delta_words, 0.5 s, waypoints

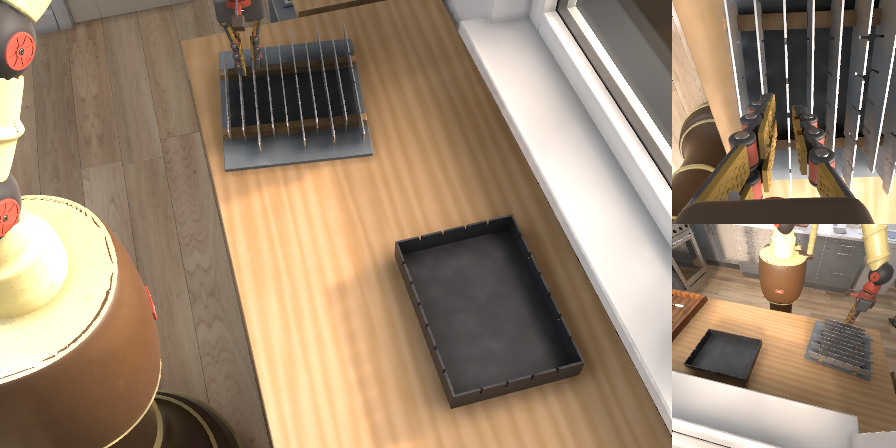R -212 1152 1237, 0 100 0, 99 0 12, 16. Base. Camera 1284, -2 81 58, 100 3 0

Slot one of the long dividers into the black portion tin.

R right 1 down 20 tipaway 1 B500500500
